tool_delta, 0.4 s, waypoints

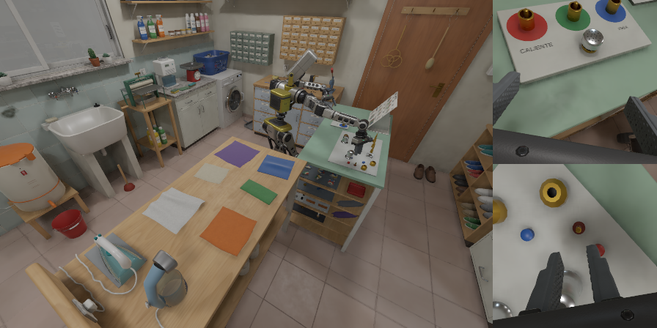R 791 843 1181, 9 98 -17, -89 0 -45, 26. L 872 846 2015, 34 63 -70, -90 0 -44, 110. Base. Camera 1797, 0 63 78, 100 -1 0

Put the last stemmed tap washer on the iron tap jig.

R508506540500501500500 L501500499 B500500500
